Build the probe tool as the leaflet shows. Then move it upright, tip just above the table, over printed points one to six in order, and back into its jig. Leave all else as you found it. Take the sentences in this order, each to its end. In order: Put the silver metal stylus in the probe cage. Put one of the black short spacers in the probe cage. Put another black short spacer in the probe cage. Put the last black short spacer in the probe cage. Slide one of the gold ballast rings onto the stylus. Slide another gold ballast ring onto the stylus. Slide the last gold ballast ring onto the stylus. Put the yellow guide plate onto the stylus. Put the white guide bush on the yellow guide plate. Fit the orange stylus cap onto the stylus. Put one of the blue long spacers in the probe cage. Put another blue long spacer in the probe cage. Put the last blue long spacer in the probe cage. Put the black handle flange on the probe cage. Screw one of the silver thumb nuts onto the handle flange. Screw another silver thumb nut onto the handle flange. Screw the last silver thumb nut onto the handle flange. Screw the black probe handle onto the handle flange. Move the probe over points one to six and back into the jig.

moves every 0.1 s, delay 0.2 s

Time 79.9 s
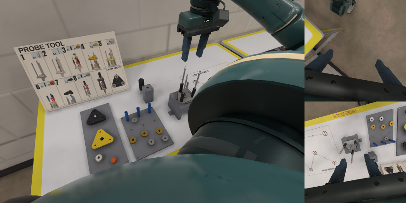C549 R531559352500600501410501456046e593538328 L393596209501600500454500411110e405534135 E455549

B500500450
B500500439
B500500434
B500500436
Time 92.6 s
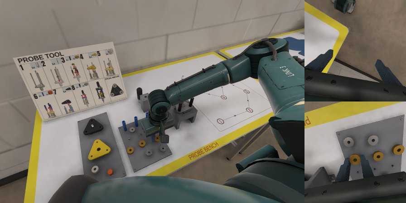C546 R505627324500600501410501457026e573542333 L392597244501600500428500431110e379535171 E474546

R499455500
R499455501
R499455501e505478497
R500454500
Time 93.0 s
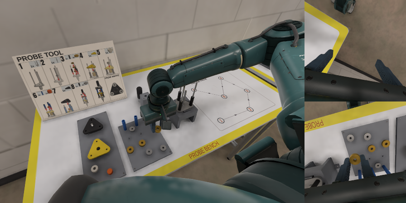C546 R504608324500600501410500457026e576531333 L392596244501600500428500431110e379535171 E474546

R501454500
R504456502
R508457507
R515465516
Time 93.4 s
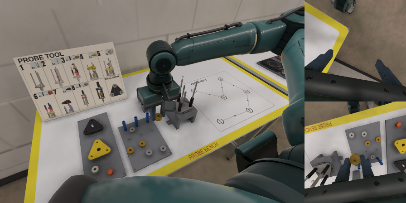C546 R505590324500600501410501457026e579524331 L392597244501600500428500431110e379535171 E474546

R522475525
R527485531e523499487
R529493533
R530498534
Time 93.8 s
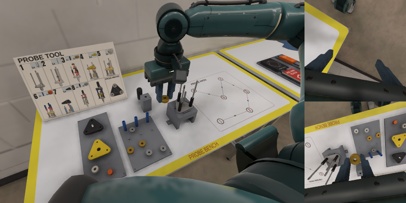C546 R509575329500600501410500457026e586520327 L392597244501600500428500431110e379535171 E474546

R529500534
R528500533
R527500530
R522503524
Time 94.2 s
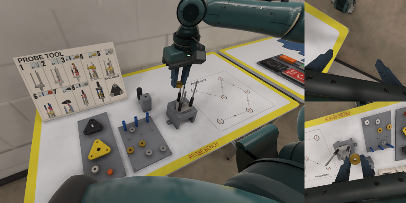C546 R522572343500600500410500457026e594522322 L392597244501600500428500431110e379535171 E474546

R516506518
R508508510
R503509504
R501508501
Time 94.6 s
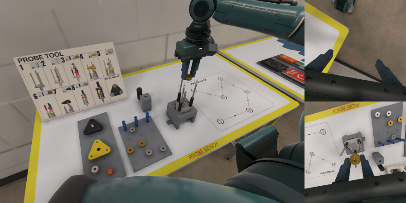C546 R532574356500600501410500457026e597525320 L392597244501600500428500431110e379535171 E474546

R500506501
R500506500
R499509500
R499513500
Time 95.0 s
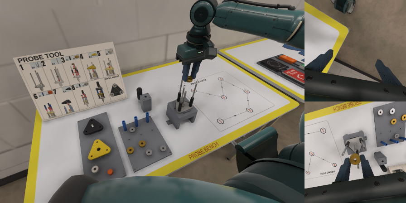C546 R533577357500600501410501457026e598526320 L392597244501600500428500431110e379535171 E474546

R499516500e499500501
R499516499 Le500502500
R499515499
R500514500
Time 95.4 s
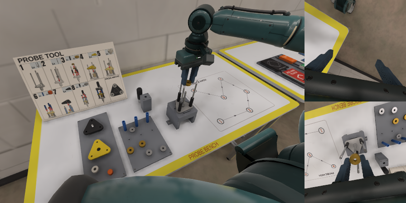C546 R533583357501600501410501457026e598527320 L392597244501600500428500431110e379535171 E474546

R501510500
R501507500
R500505500
hold
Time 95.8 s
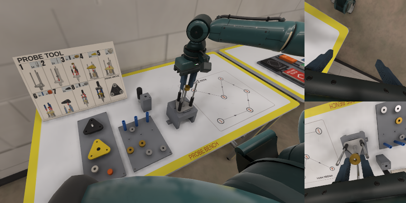C546 R533588357500600501410501457026e598528320 L392597244501600500428500431110e379535171 E474546

hold
hold
R500500500
R500502501
R501503501
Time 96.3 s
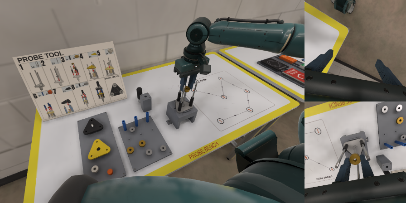C546 R533589357500600501410501457026e598529320 L392597244501600500428500431110e379535171 E474546

R501504501
R500503500
R500503500
R500503500e499497500
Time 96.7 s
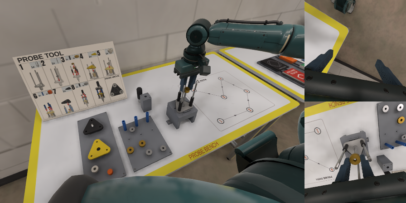C546 R533590357500600501410501457026e598529320 L392597244501600500428500431110e379535171 E474546

R500503500
R499502500
R500503500
R500503500
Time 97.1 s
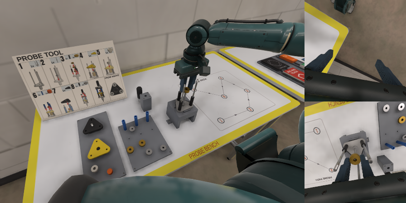C546 R533591357500600501410501457026e598528320 L392596244501600500428500431110e379535171 E474546

R500503500
R500504500
R500505500
R500506500
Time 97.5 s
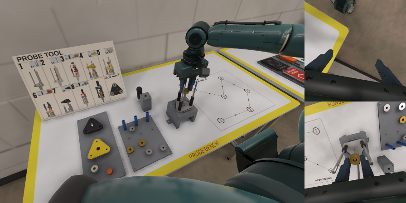C546 R533592357500600501410501457026e597528320 L392596244501600500428500431110e379535171 E474546

R500506500
R500505500
R501505500
R501505500
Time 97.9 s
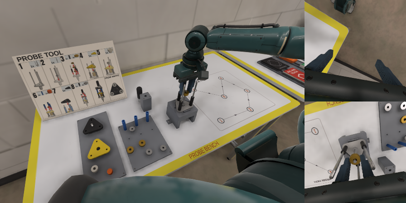C546 R533595357500600501410501457026e597529320 L392596244501600500428500431110e379535171 E474546

R500504500
R500503500
hold
hold
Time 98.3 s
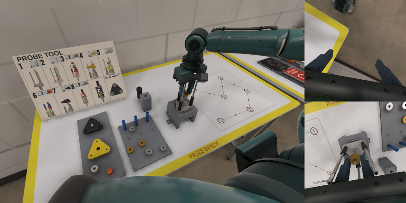C546 R533596357500600501410501457026e597529321 L392596244501600500428500431110e379535171 E474546

hold
R500500500500500500515
R500500500500500500510
hold
hold
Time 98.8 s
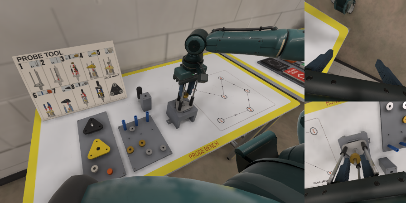C546 R533597357500600501410501457032e597529321 L392596244501600500428500431110e379535171 E474546

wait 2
R500496501
R499491501
R499483500
R500477500
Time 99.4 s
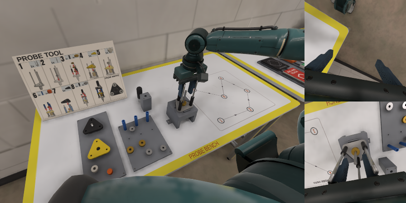C546 R533596357500600501410501457036e597529321 L392596244501600500428500431110e379535171 E474546

R501470500
R501463500
R499459498
R494459495
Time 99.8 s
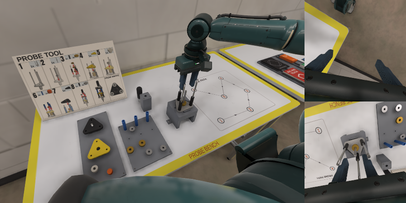C546 R533585357500600501410501457036e598527320 L392596244501600500428500431110e379535171 E474546

R482472486e491486505
R471486477
R466496473
R465499472499500500510
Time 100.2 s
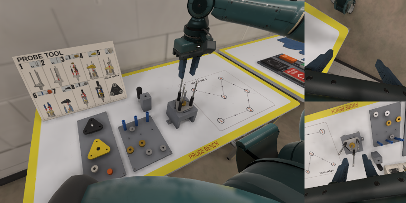C546 R528571353500600501410501457036e596523320 L392596244501600500428500431110e379535171 E474546

R464499472
R464499472e475489511
R465500471
R466500471
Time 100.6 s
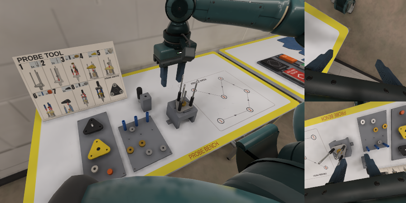C546 R513570341501600501410501457046e588520326 L392596244501600500428500431110e379535171 E474546

R465503471
R466510472
R470521475e469499510
R476531481
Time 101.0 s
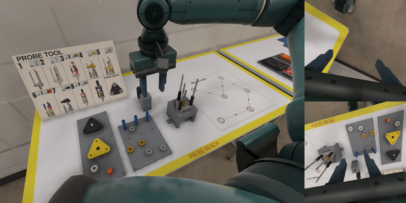C546 R500570330501600501410501457046e575514330 L392595244501600500428500431110e379535171 E474546

R485539488
R492544494
R496546499
R498547501e492520505
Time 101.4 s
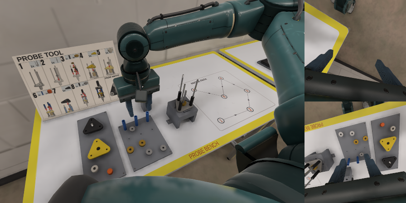C546 R490585321501600500410501457046e563517334 L392596244501600500428500431110e379535171 E474546

R499547501 Le500500501
R500546500
R500543500
R500539501e493517501
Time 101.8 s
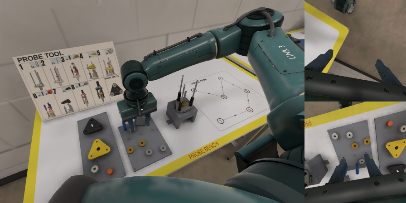C546 R489603321501600500410501457046e559527336 L392596244501600500428500431110e379535171 E474546

R501534500 Le500500501
R501526500e496513500
R501517500 Le499494501
R501513499
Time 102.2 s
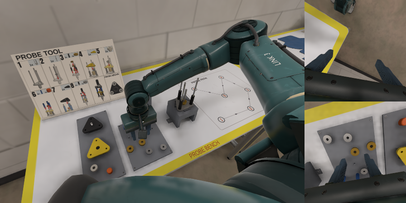C546 R489620321501600500410501457046e556535337 L392595244501600500428500431110e379536171 E474546

R499505500
hold
hold
hold
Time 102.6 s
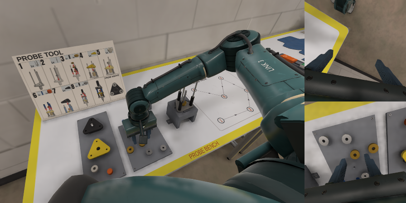C546 R489625321500600500410500457046e555539337 L392596244501600500428500431110e379535171 E474546

R501502500
R501505499
R500509499
R499511500
R500512500
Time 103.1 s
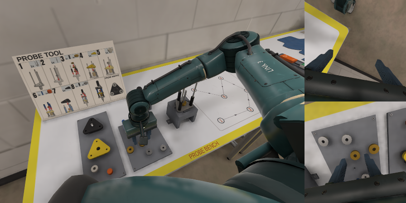C546 R489627321500600500410500457046e555539337 L392596244501600500428500431110e379535171 E474546

R501511500
R500509500
R500506500e497500500
hold
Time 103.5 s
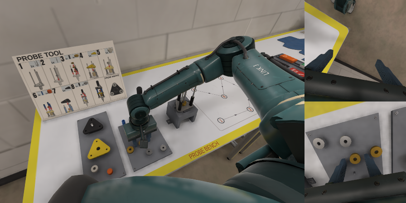C546 R489631321500600500410501457046e554542337 L392596244501600500428500431110e379535171 E474546

hold
hold
R500500500500500500460
R500500500500500500460
R500500500500500500460
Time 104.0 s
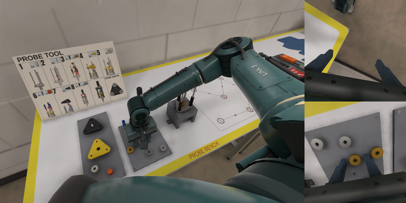C546 R489633321500600500410500457046e554543337 L392596244501600500428500431110e379535171 E474546

R500500500500500500462
hold
hold
hold
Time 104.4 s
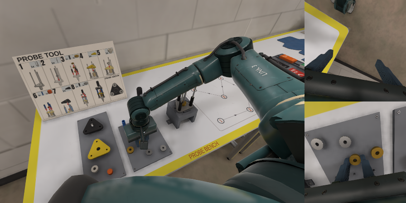C546 R489633321500600500410500457027e554543337 L392596244501600500428500431110e379535171 E474546

hold
R500496500
R500491500
R500485500
R500479500
R499471501
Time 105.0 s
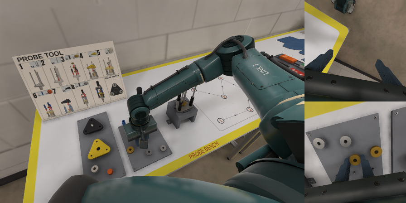C546 R489631321500600500410500457027e554542337 L392596244501600500428500431110e379535171 E474546

R499465501
R500460500e507477499
R501457500
R500456500
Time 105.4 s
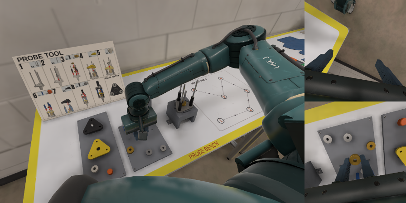C546 R489617321500600501410500457027e557536337 L392596244501600500428500431110e379535171 E474546

R499456501
R499456500
R500457500e504477496
R502458501
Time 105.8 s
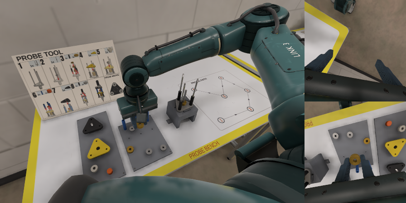C546 R489600321500600501410500457026e560525336 L392595244501600500428500431110e379535171 E474546

R505458503
R512463508
R519468514
R527479520
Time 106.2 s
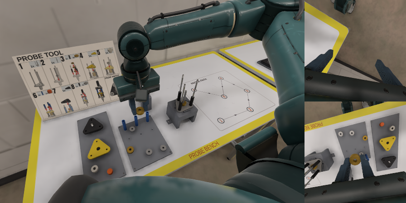C546 R490580322500600501410500457026e563517334 L392596244501600500428500431110e379535171 E474546

R532488525e533501489
R534496528
R534499529
R534500529
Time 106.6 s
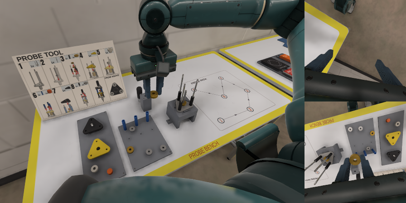C546 R500572330500600500410500457026e575515330 L392596244501600500428500431110e379535171 E474546

R534500527
R535499526e524505487
R534499526
R531499525
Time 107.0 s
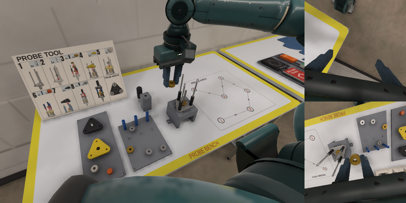C546 R517571343500600500410500457026e588519325 L392595244501600500428500431110e379535171 E474546

R528501523
R523504519
R517507515
R509509509
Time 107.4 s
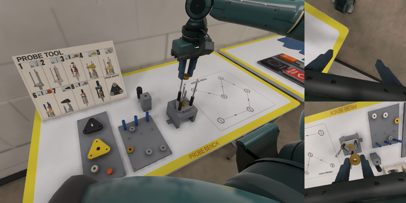C546 R530572354500600500410500457026e596522321 L392596244501600500428500431110e379535171 E474546

R503508504
R500507501
R500506500
R500507501
